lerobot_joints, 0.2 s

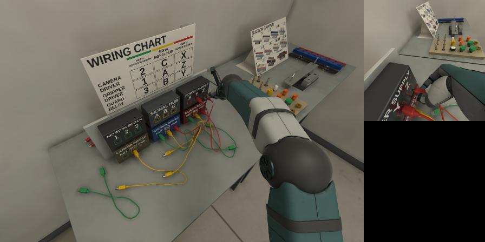R joints -55 47 64 31 77, 467 653 162, -27 65 -72, 93 -2 -36, 3, tips 16 34 124, 16 59 126, 7 45 63. Torso joints 598. Base. Head 53 49. Camera -12 235 698, 40 52 -75, 79 -61 0
{"j1.pos": -55.4, "j2.pos": 47.3, "j3.pos": 63.5, "j4.pos": 31.2, "j5.pos": 76.6, "grip.pos": 3, "thumb_x.pos": 16.0, "thumb_y.pos": 34.2, "thumb_z.pos": 124.0, "index_x.pos": 15.6, "index_y.pos": 59.4, "index_z.pos": 125.6, "middle_x.pos": 6.6, "middle_y.pos": 44.8, "middle_z.pos": 62.7, "t1.pos": 598.3, "forward.pos": 0.0, "left.pos": 0.0, "turn_left.pos": 0.0, "pan.pos": 52.6, "tilt.pos": 48.7}

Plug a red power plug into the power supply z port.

{"j1.pos": -55.4, "j2.pos": 47.6, "j3.pos": 63.0, "j4.pos": 31.5, "j5.pos": 76.7, "grip.pos": 0, "thumb_x.pos": 17.1, "thumb_y.pos": 51.0, "thumb_z.pos": 118.0, "index_x.pos": 18.6, "index_y.pos": 42.0, "index_z.pos": 119.3, "middle_x.pos": 6.5, "middle_y.pos": 44.9, "middle_z.pos": 62.7, "t1.pos": 598.3, "forward.pos": 0.0, "left.pos": 0.0, "turn_left.pos": 0.0, "pan.pos": 52.6, "tilt.pos": 48.6}
